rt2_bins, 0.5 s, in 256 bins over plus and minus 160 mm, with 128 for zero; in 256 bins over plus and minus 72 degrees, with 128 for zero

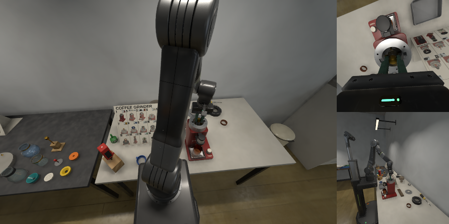R 365 -232 254, 0 0 -100, 19 98 0, 21. Base. Camera -89 -8 816, 69 -6 -73, -8 -100 0

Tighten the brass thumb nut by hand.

0 128 128 128 128 128 128 171 128 128 128
